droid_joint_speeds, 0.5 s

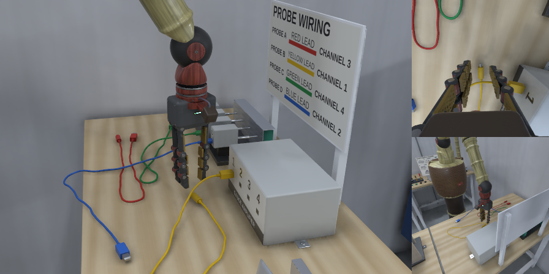R joints 12 50 33 65 0 32 -105, 674 -132 60, 0 0 -100, 100 6 0, 36. Torso joints 411. Camera 324 -892 515, 41 82 -40, 89 -45 0

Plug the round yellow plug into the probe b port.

[0.01, 0.03, 0.00, -0.01, 0.00, -0.01, -0.01, 0.80, 0.000]
